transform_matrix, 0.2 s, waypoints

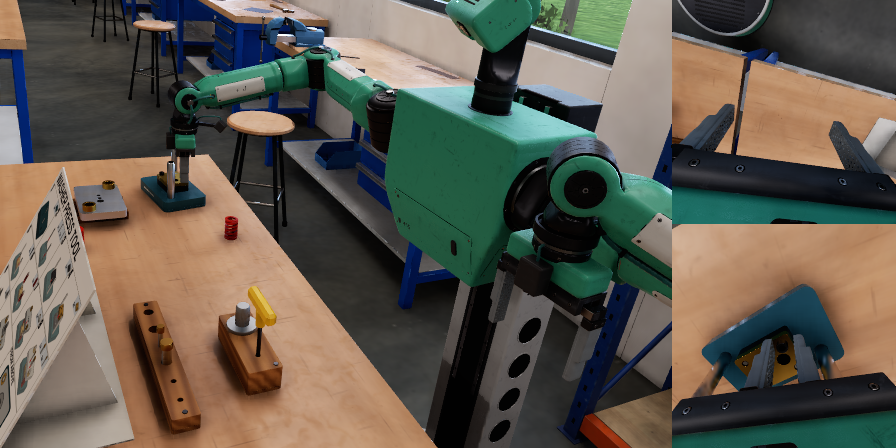R 386 -686 948, 0 0 -100, 27 96 0, 23. L 332 417 1172, 0 0 -100, 0 100 0, 110. Base. Camera 893 802 1592, -50 -75 -43, -85 51 11
right matrix: -0.963 0.269 0.001 0.386 0.269 0.963 0.003 -0.686 0.000 0.003 -1.000 0.948; gripper: 0.023
left matrix: -1.000 0.000 -0.002 0.332 0.000 1.000 0.001 0.417 0.002 0.001 -1.000 1.172; gripper: 0.110
base: 0.000 0.000 0.000

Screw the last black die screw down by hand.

right matrix: -0.963 0.270 0.000 0.386 0.270 0.963 0.003 -0.686 0.001 0.003 -1.000 0.948
left matrix: -1.000 0.000 -0.002 0.332 0.000 1.000 0.000 0.417 0.002 0.000 -1.000 1.172
